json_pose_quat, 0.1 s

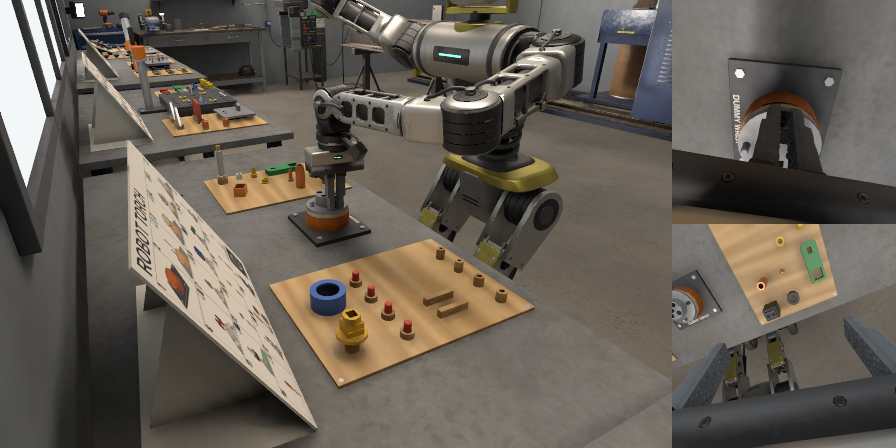R 368 -292 1141, 0 0 -100, -17 -99 0, 110. L 421 41 853, 0 0 -100, 99 -13 0, 9. Base. Camera 814 836 1236, -40 -81 -44, -89 45 -2
{"right": {"position": [0.368, -0.292, 1.141], "rotation": [0.002, 0.996, -0.085, 0.000], "gripper": 0.110}, "left": {"position": [0.421, 0.041, 0.853], "rotation": [0.001, 0.753, 0.658, -0.002], "gripper": 0.009}, "base": [0.000, 0.000, 0.000]}

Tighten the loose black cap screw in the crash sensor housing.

{"right": {"position": [0.367, -0.292, 1.141]}, "left": {"position": [0.425, 0.041, 0.853], "rotation": [0.001, 0.886, 0.464, -0.002], "gripper": 0.000}}
